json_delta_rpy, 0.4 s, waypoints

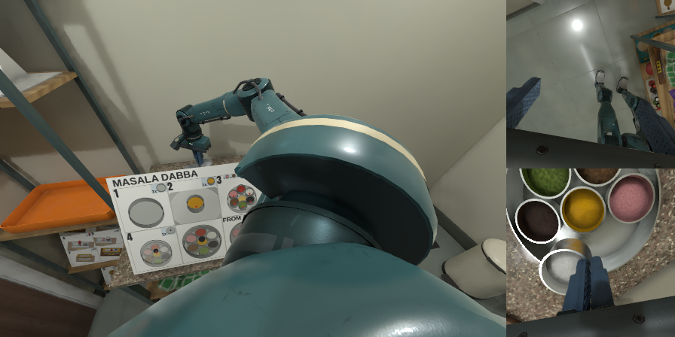R 508 -514 942, 1 0 -100, 100 9 1, 4. L 439 330 1263, 0 0 -100, 0 -100 0, 110. Base. Head -66 43. Camera 63 -76 1440, 30 -67 -68, -91 -41 0

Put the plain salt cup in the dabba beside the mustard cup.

{"right": {"position": {"x": -1.1, "y": 0.2, "z": -21.6}, "rotation": {"roll": 0.3, "pitch": 0.1, "yaw": 0.0}, "grip": 0.00}, "left": {"position": {"x": -0.1, "y": 0.0, "z": 0.0}}, "base": {"forward": -0.1, "left": -0.1, "turn_left": 0.0}, "head": {"pan": 0.2, "tilt": 0.0}}
